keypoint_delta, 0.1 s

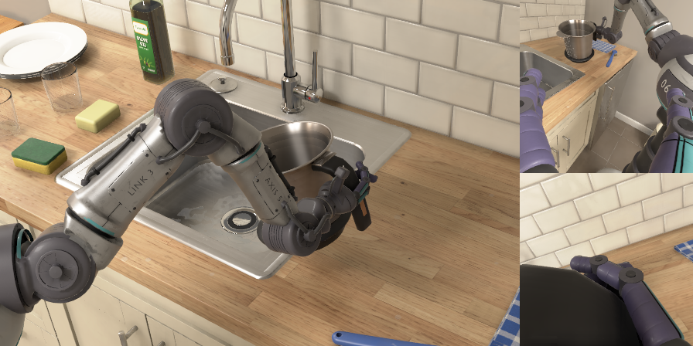R 104 726 955, 69 0 72, 70 21 -68, 0, tips 0 12 86, 8 -17 87, -8 -14 88. L -611 610 983, 98 7 -16, -15 -11 -98, 83, tips 0 50 96, 8 -49 97, -8 -49 97. Camera 934, -5 60 80, 100 8 0

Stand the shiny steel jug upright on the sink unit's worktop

R529511466496498504496504506t500509493i500494494m500489492 L499500500
